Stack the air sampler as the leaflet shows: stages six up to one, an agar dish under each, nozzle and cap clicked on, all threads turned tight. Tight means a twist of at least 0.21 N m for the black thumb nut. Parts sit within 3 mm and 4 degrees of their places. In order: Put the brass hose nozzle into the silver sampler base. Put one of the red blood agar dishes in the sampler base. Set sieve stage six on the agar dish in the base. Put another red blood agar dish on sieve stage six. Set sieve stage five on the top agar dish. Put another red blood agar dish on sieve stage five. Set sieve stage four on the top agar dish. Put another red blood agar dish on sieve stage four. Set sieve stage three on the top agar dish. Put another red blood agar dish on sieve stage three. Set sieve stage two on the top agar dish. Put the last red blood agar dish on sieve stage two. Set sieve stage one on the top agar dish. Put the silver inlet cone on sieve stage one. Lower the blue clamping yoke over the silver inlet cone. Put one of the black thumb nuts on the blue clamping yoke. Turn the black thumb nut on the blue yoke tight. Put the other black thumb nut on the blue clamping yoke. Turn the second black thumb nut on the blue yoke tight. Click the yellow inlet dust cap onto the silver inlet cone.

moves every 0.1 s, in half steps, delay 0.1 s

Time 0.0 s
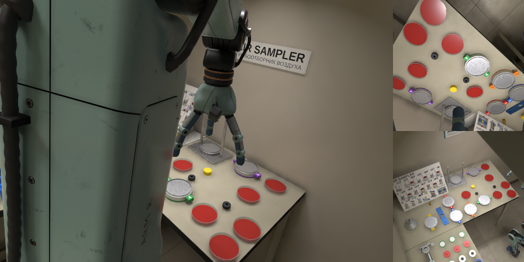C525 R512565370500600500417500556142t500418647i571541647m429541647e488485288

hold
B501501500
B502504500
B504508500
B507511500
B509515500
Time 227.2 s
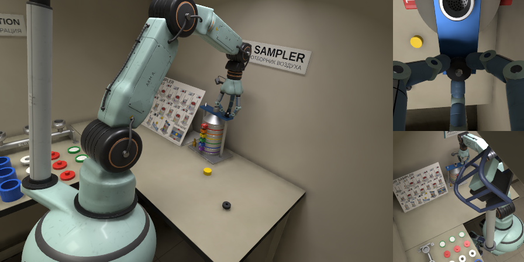C525 R541587484500600500600500507023t500481645i518508645m482509646e483499425

R503500499500528500500i467490478
R503500499501522498500
R503500499501522498500
R503500499500522500500
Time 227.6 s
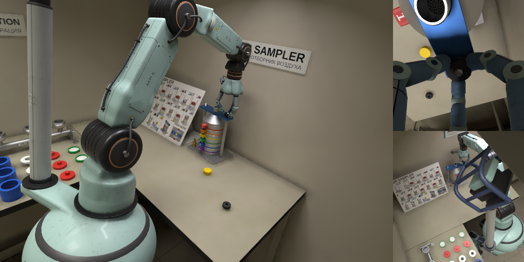C525 R541587484500600500599500486023t500481645i518508645m482510646e483499425

R504500499500522500500
R503500499500522500500i466490478m528479478
R503500499500522500500
R503500499500522500500
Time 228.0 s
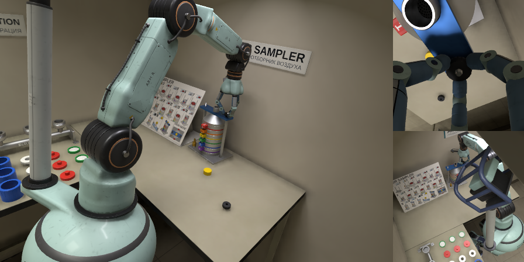C525 R541587484500600500595500468023t500481645i517508645m484511645e483499425

R503500499500522500500
R503500499500522500500i466491478m527477478
R503500499500522500500
R503500499500522500500
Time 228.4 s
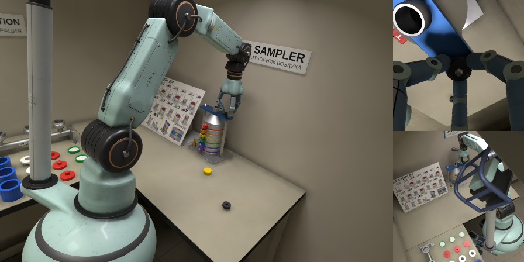C525 R541587484500600500589500455022t500481645i517508645m484512645e483499425

R503500499500524500500
R503500499500524500500i465492477m525476478
R503500499500522500500
R503500499500522500500
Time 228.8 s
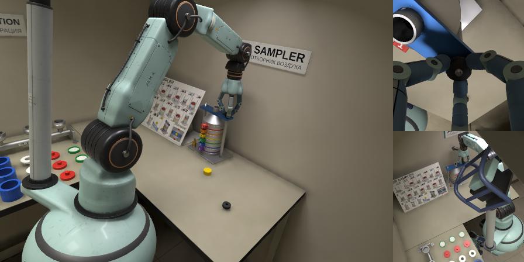C525 R541587484500600500580500440022t500481645i517508645m484512645e483499425

R503500499500524500500i465493478m525474478
R503500499500524500500
R503500499500524500500
R503500499500522500500
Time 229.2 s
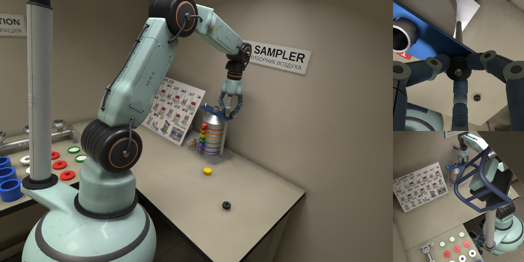C525 R541587484500600500569500428022t500481645i517508645m484512645e483499425

R503500499500518500500t501523487m524473478
hold
Rt501523487i465494478m523471477
hold
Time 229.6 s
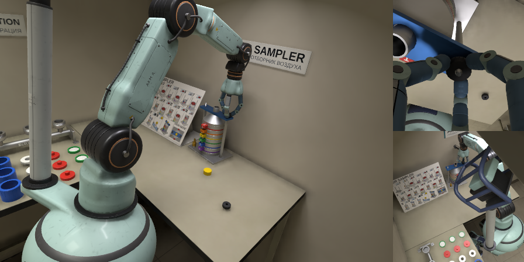C525 R541587484500600500562500422022t500481645i517508645m485512645e483499425

hold
Rt500512494i481495490m514484490
Rt500501500i500499500m501500500
Rt500498500i502501500m498501500
Rt500497500i503503500m496502500
Rt500495500i504505500m494502500
Rt500493500i505506501m493501501
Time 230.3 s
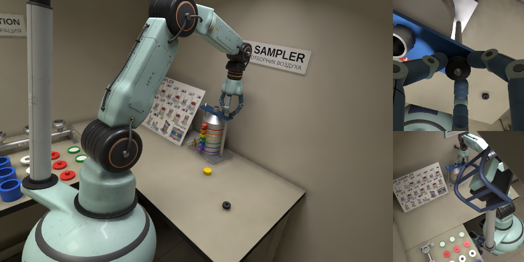C525 R542587484500600500562500421029t500477646i520509645m482514646e483499425

Ri504504501
Rt500497501
hold
Rm499499500
hold
Ri500501500
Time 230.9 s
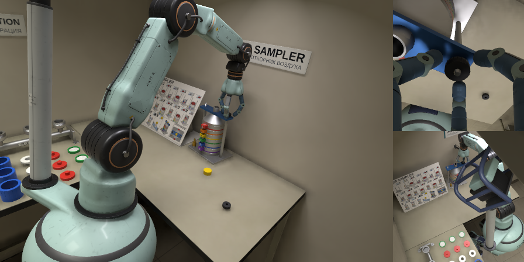C525 R542587484500600500562500421041t500471647i524513646m476514646e483499425

hold
R500492500t500498500i502502500m498501500
R500478500
R500462500500496500500
R498450499500490500500
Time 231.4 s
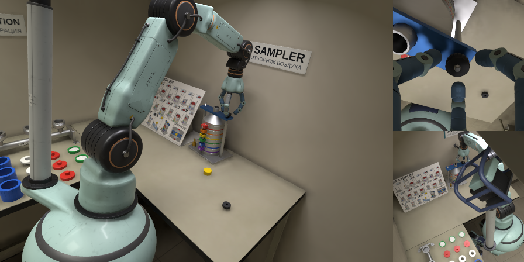C525 R542584484500600500562500421044t500470647i526515646m474515647e483499424

R499446497500482500500
R500450494500474500500
R500468485500470500500
R500494473500468500500
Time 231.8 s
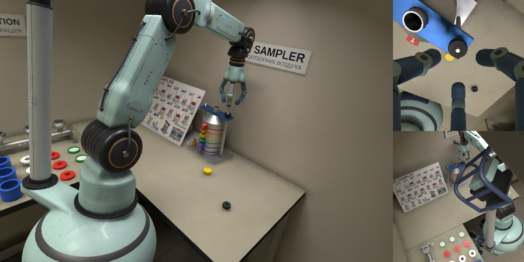C525 R542573483500600501573500432045t500469647i526515646m474515647e481497422

R498518460498468499500
R498538447498466499500
R498546441500464500500
R498548441500462500500
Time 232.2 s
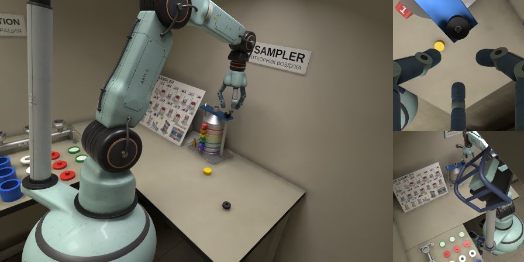C525 R541578473500600500588500453045t500469647i526515646m474515647e478494418

R498548439500462500500
R498550439500462500500
R498548441500462500500
R498548441498462499500
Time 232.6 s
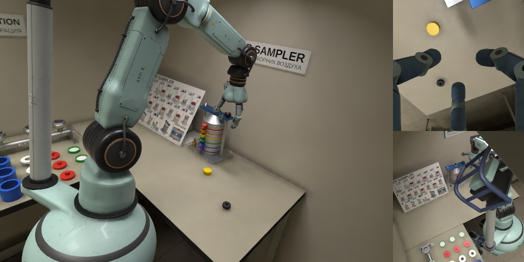C525 R541589460500600501598500480045t500469647i526515646m474515647e476492413

R498548441498462499500
R498548441500462500500
R498548439501462498500
R499548437499462497500
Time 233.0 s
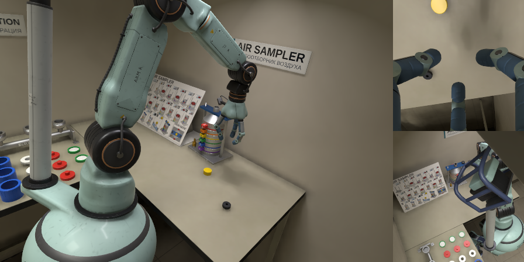C525 R540599447500600501600500508045t500469647i526515646m474515647e475491411

R498548439498462499500
R498550439498462499500
R498550439500462500500
R498548441500462500500
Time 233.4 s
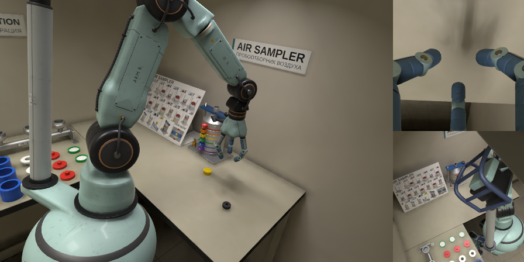C525 R540610433500600500593500536045t500469647i526515646m474515647e477491409

R498548439498462499500
R497550438498462499500
R498548441498462499500
R498548441500462500500
